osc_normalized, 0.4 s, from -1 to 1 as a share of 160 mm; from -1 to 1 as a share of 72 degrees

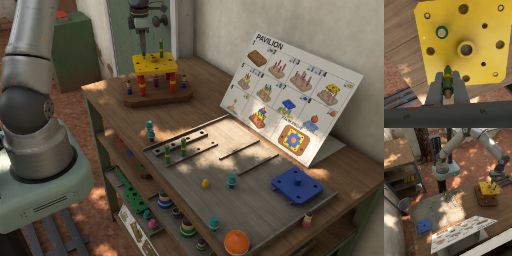R 511 344 1048, 0 0 -100, -36 -93 0, 13. Base. Camera -2 -743 1533, 46 67 -59, 83 -56 0

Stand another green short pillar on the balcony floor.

[-0.005, -0.005, -0.015, 0.000, 0.000, 0.000, 0.83, 0.000, 0.000, 0.000]
